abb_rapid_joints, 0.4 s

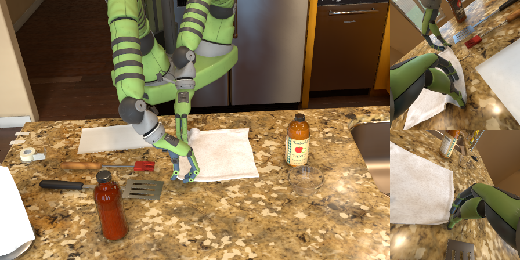R joints 18 31 -26 92 49 44 -106, 603 -548 20, 0 0 -100, 87 50 0, 24, tips 15 22 147, 23 61 144, 6 61 144. L joints -60 63 -3 83 -47 20 53, 452 -388 18, 0 0 -100, -71 71 0, 56, tips 15 -2 145, 23 -73 144, 6 -73 144. Torso joints 499. Camera 1411 -1212 878, -61 56 -56, 70 71 -6
T_ROB_R: MoveAbsJ [18.1,31.1,-25.9,91.8,49.5,44.0,-105.5], vmax, fine, tool0;
T_ROB_R: g_MoveTo 23.6;
T_ROB_R: Set_thumb [14.8,22.0,146.5];
T_ROB_R: Set_index [23.4,60.6,144.0];
T_ROB_R: Set_middle [6.3,60.7,143.9];
T_ROB_L: MoveAbsJ [-60.2,63.1,-3.4,83.3,-47.3,20.0,52.5], vmax, fine, tool0;
T_ROB_L: g_MoveTo 55.7;
T_ROB_L: Set_thumb [14.6,-2.0,145.2];
T_ROB_L: Set_index [23.1,-72.5,143.9];
T_ROB_L: Set_middle [5.9,-72.8,143.7];
Set_torso [498.9];

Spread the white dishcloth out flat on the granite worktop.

T_ROB_R: MoveAbsJ [16.5,29.2,-26.9,91.4,47.3,45.3,-102.7], vmax, fine, tool0;
T_ROB_R: g_MoveTo 26.7;
T_ROB_R: Set_thumb [14.8,20.0,146.5];
T_ROB_R: Set_index [23.4,61.0,144.0];
T_ROB_R: Set_middle [6.3,61.2,143.9];
T_ROB_L: MoveAbsJ [-59.8,61.4,-2.6,83.7,-46.8,21.3,51.5], vmax, fine, tool0;
T_ROB_L: g_MoveTo 41.4;
T_ROB_L: Set_thumb [15.7,-13.6,147.1];
T_ROB_L: Set_index [22.1,-64.3,141.8];
T_ROB_L: Set_middle [6.0,-68.5,142.7];
